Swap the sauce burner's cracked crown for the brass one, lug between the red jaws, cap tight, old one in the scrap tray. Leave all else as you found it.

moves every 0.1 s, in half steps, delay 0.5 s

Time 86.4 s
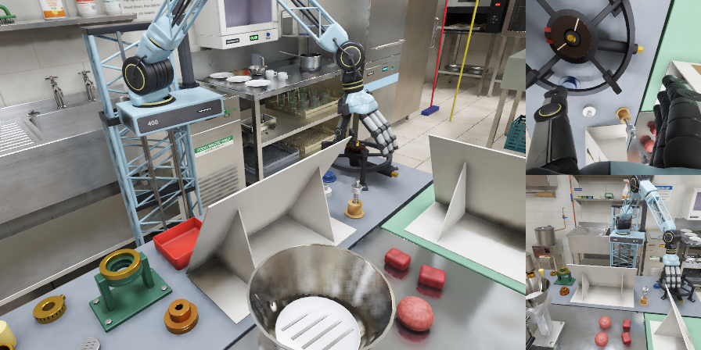C529 R571609496519598490570480432152t500407676i530591678m500591678r470591678e471471525

R423518507524514485500e434494447
R430518505522512487500e437500445
R441514504519508490500
R458510504513506492500
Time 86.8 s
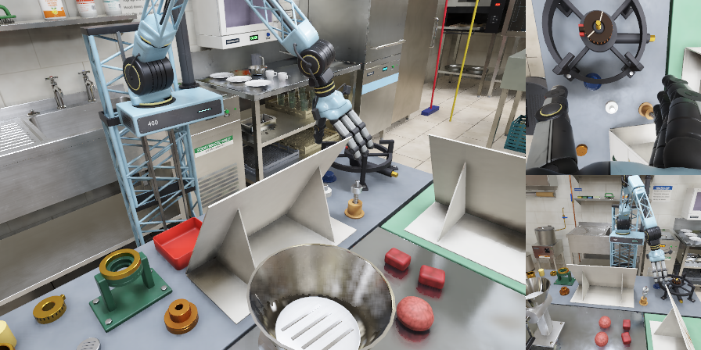C529 R552608497531595510559489420152t500407676i530591678m500591678r470591678e454462518

R480506503
hold
R500502500502500501500
hold
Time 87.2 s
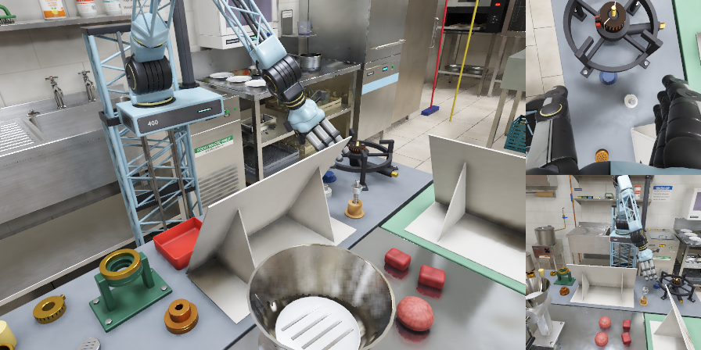C529 R536612498542588521550497413152t500407676i530591678m500591678r470591678e440460507

R498500499i500501499r500501499
Ri500510495r500510495
Ri500519490r500519490
Ri500523487r500521489
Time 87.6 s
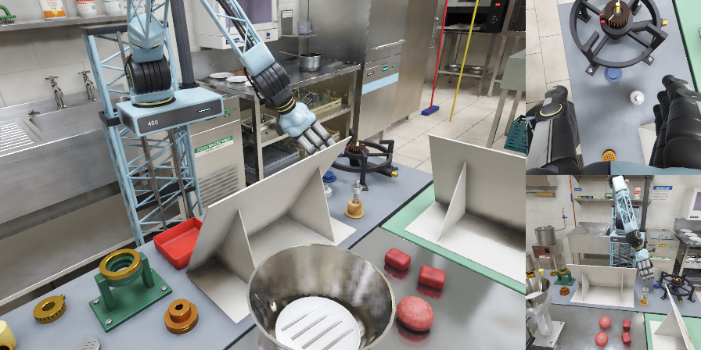C529 R533613499545586524548499412152t500407676i530591678m500591678r470591678e434461501

Rr500521487
Ri500515489r500515488
Ri500511491r500510492
Rr500506495
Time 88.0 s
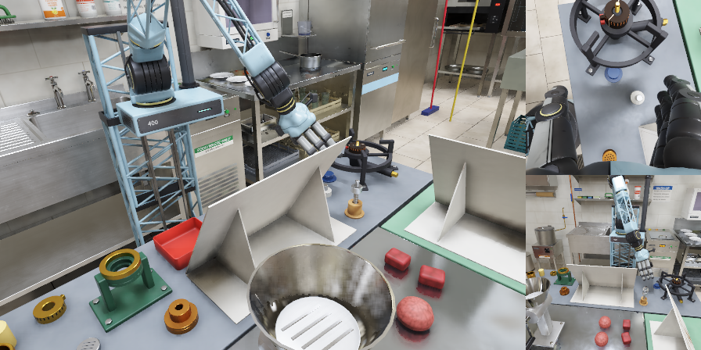C529 R533613499545586525548500412152t500407676i530596676m500591678r470596676e434461501

Rr500503497
R500502500t500504500m500497500
R504506501500498500500t500507500m500493500
R505510504t500509500m500491500
